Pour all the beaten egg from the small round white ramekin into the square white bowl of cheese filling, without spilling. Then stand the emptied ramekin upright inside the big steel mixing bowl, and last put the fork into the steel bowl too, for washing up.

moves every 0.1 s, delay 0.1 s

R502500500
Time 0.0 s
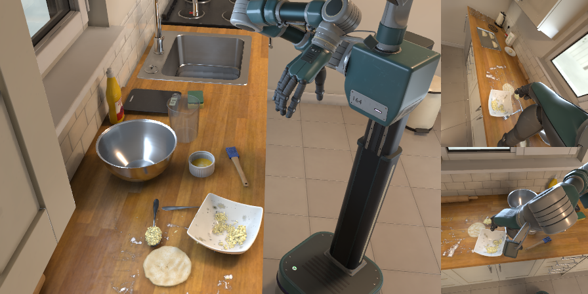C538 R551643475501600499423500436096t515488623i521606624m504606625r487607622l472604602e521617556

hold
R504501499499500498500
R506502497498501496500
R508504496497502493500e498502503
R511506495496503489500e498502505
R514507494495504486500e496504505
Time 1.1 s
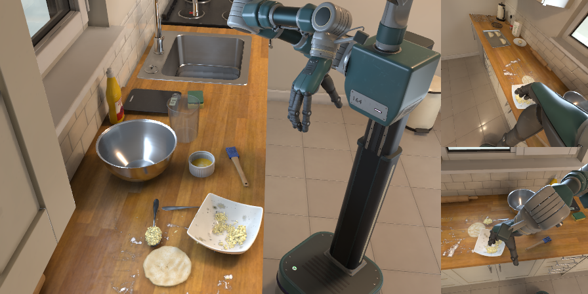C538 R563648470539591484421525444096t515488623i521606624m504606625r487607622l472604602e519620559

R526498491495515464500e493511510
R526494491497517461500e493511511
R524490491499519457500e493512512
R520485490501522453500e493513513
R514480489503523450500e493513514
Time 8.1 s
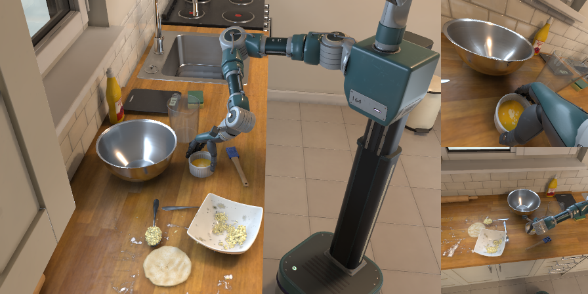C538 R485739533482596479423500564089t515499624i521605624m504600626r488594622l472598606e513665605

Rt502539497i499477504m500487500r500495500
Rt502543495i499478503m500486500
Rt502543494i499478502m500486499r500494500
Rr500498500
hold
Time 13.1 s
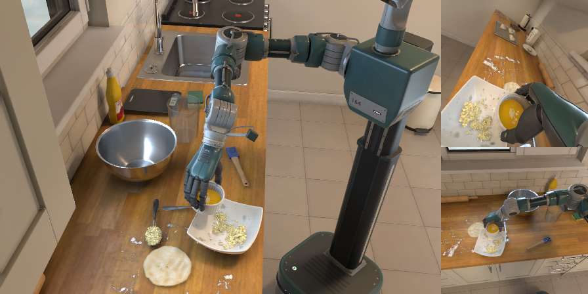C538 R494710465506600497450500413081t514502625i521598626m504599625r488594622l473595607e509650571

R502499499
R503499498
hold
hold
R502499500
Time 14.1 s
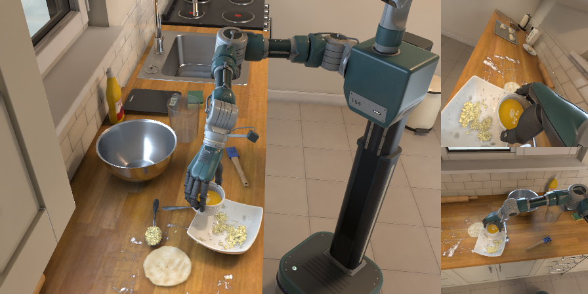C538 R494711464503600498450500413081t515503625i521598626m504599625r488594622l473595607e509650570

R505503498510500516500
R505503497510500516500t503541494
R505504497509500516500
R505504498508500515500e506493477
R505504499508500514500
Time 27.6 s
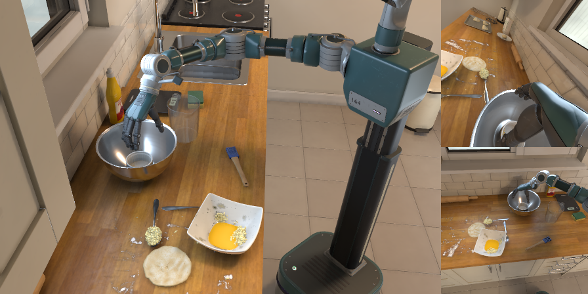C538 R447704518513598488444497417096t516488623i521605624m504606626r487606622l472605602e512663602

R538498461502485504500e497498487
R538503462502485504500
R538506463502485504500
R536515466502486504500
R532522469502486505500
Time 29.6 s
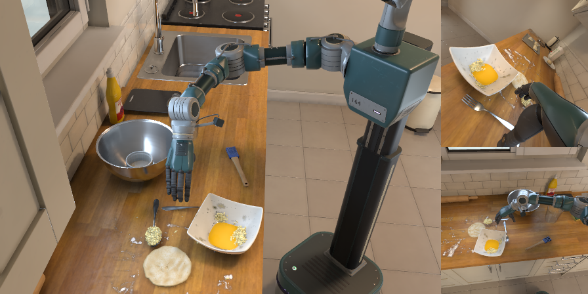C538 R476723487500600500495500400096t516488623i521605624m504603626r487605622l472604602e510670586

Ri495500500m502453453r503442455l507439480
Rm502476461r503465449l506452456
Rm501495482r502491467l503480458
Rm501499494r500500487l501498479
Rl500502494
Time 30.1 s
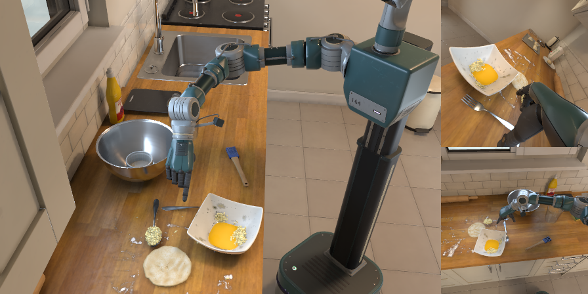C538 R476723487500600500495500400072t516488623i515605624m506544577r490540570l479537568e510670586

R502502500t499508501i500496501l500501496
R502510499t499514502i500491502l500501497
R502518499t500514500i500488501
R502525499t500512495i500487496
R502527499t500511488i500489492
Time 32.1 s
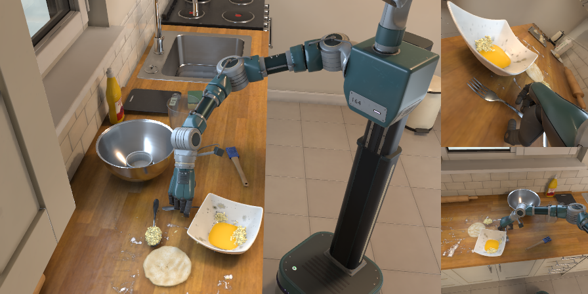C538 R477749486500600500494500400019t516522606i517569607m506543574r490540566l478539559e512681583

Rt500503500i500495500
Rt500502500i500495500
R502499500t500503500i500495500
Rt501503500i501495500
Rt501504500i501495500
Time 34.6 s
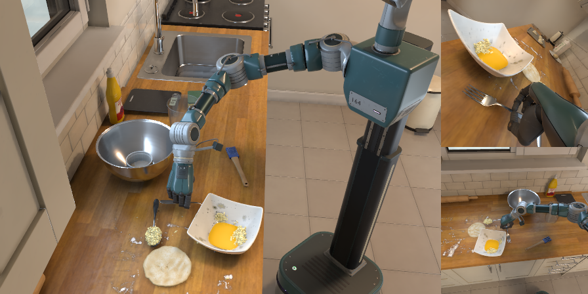C538 R476744488500600500494500400000t517537606i520551607m506544566r490542559l478540554e511679585

R490456514
R489452516t501506498i501495497m500500499r499501499l500501499e497480510
R488450517500501499500e498480510
R486452518500504498500t501507497i501494496m500501498r500501498l500501498e499480510
R483455520499509497500
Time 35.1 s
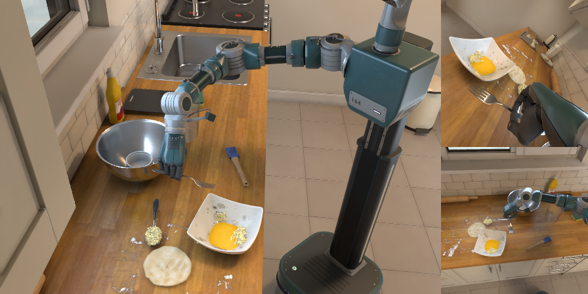C538 R469721496500600500494500400000t518537606i519551608m507544566r490542559l478541554e510669591

R480459522498514496500i502493496m500501498r500501498l501500498
R478464525498517495500
R475470529497518495500
R471477531497519495500t500505497i497495497
R468485534498519494500t501503498i496497497m500499500l500500501
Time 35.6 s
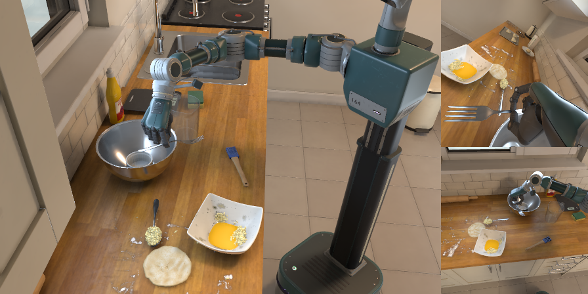C538 R459702507506600496472498404000t518537606i524549608m507545564r490543557l479541551e511662599

R467493534498518494500m500499502r500499502l500500502e502495506
R467501534497518495500i500497497m500499503l500499502
R469507532497518496500
R474516528498517496500
R480522523498515496500t503504499i501496498m500500501r500500501l501500501
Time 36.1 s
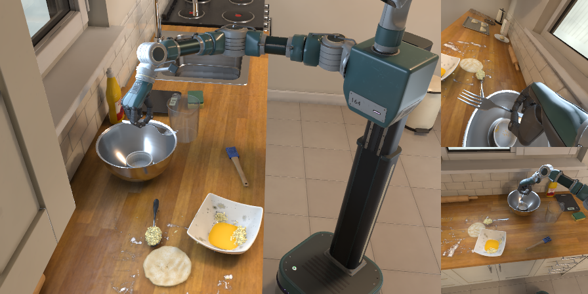C538 R440698526514598486439498421000t517537606i519551608m507544566r490542559l478540553e512661603

R486525516498513496500
R492526510499510497500
R497525505500506499500
R500521502
R501511500
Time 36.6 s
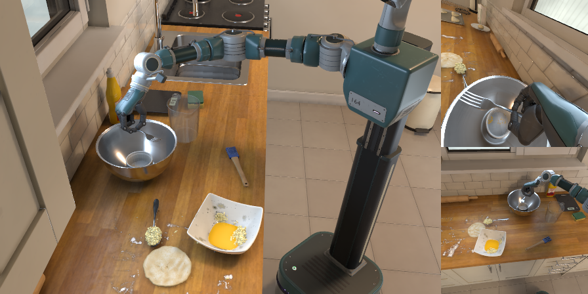C538 R432711534517597480424500435000t517537606i520551608m507544567r490542560l479540554e513665603

R502503500
hold
hold
R502505499
R501513499
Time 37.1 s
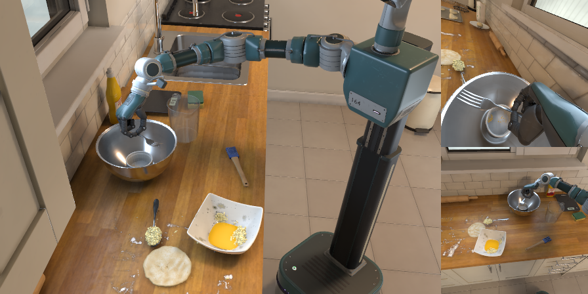C538 R432715534517597480424500436000t517537606i520551608m507544567r490542560l479540554e513667603

R501520499
R502522499e499506494
R502521498
R502520499
R502519500
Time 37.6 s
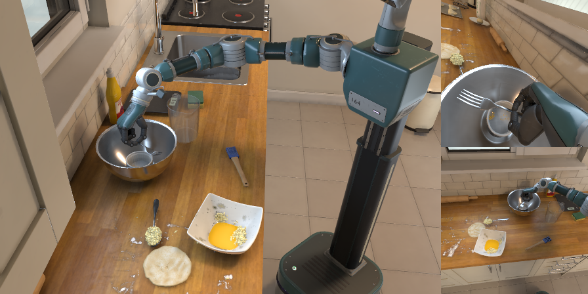C538 R432725533517597480424500436000t517537606i520551608m507544567r490542560l479540554e513669602

R502516500
R502514500
R502511500
R502509500
R502506500
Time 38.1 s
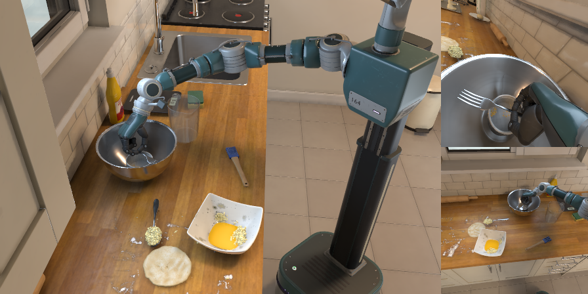C538 R432734533517597481424500435000t517537606i520551608m507544567r490542560l479540554e513674600

R502503500
hold
hold
Rt502503498i500497498
Rt501501499i500499499
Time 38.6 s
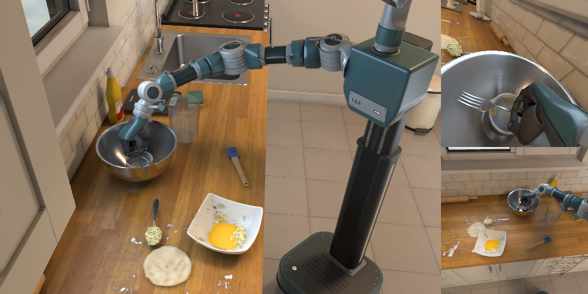C538 R432736533516597481424500436000t517537606i520550608m507544567r490542560l479540554e513675599

Rt500499500i500501500
Rt500499500
Rt500498500i500502500
R502499500t500497500i500503500
Rt500494501i499508500m500500501r500500501l500500501
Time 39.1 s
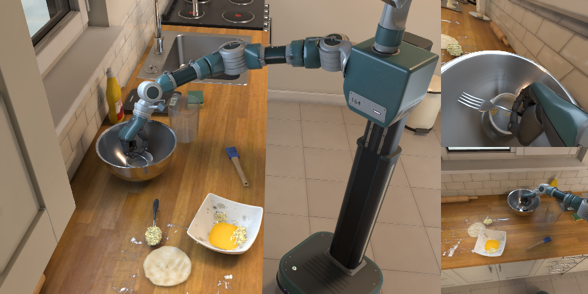C538 R432736533517597481424500436000t517536606i520552608m507544567r490542560l479540554e513675599

Rt500490501i498516499m500500504r500498503l500500502
Rt499486500i498518499m500500505r500499504l500500503
Rt498484503i498517500m500500505r500498503
R502499500t498490501i498510500r500500502l500500502
Rt499496499r500500502
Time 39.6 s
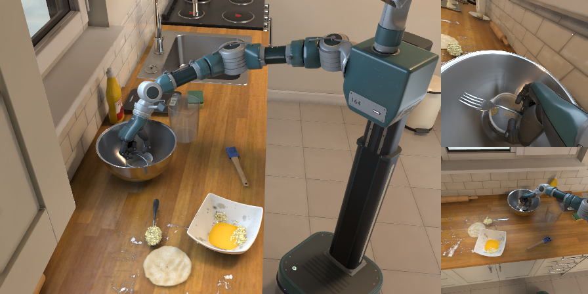C538 R432736533517597480423500436024t516520608i517573607m507544572r490540563l478540557e513675599

Rt499501498m500500501r500500502
Rt501501499l500499501
R503498500t500497503i499504504
R503493500t500496504i499504505
R502486500t499498502i499502502l501500501
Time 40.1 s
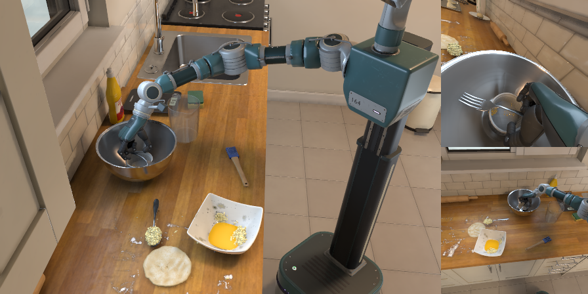C538 R432736533517597480424500436031t516516608i516579609m507544574r490540566l478539559e513675599

R502478500t500495507i500505508
R502471500i500503506
R502463500t500494509i500507511
R503457500t500491509i500509508
R507454500t501493507e499481506
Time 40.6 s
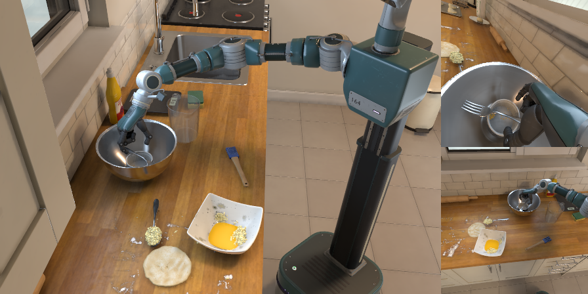C538 R432724533516597480423500436042t515508617i515587620m507544574r490540566l479539560e513670602

R511453500t502496503e501480509
R516457502t501498501
R521464502
R524472502t498498500
R524477502
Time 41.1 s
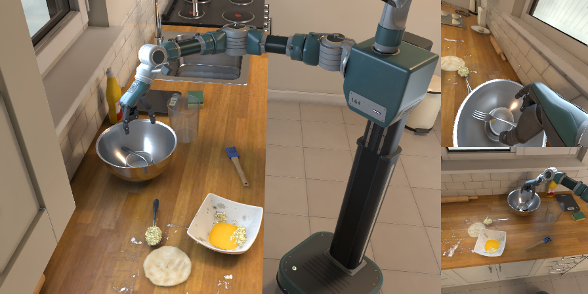C538 R437702534516597481423500436054t517500625i515594625m507544574r490540566l479539560e515661609

R522483502
R519487501
R512493500
hold
R502499500
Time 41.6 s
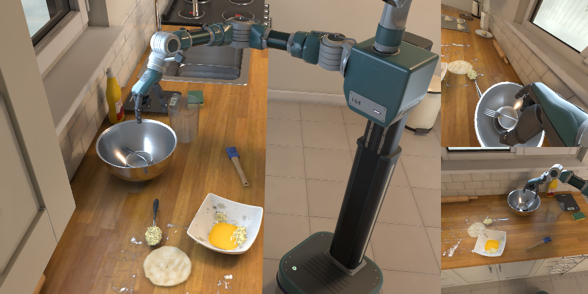C538 R447693535516597480423500436055t515499625i515594625m507544574r490540566l479539560e518659616

hold
hold
hold
hold
hold
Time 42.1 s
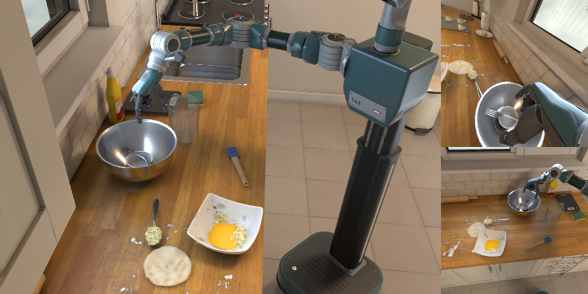C538 R447693535516597480423500436055t515499625i515594625m507544574r490540566l479539560e518659616

hold
hold
hold
hold
hold
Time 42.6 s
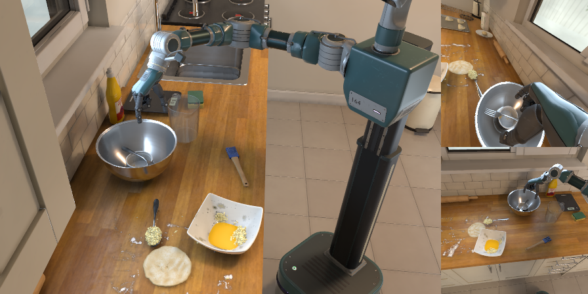C538 R447693535517597480423500436055t515499625i515594625m507544574r490540566l479539560e518659616

hold
hold
hold
hold
hold
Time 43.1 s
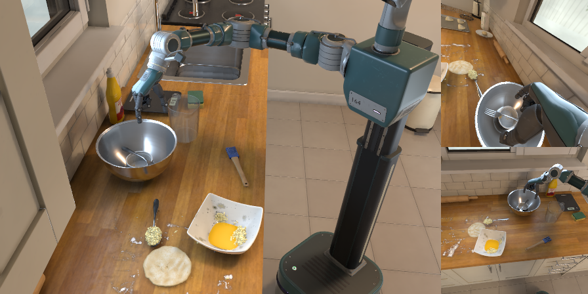C538 R447693535517597480423500436055t515499625i515594625m507544574r490540566l479539560e518659616

done
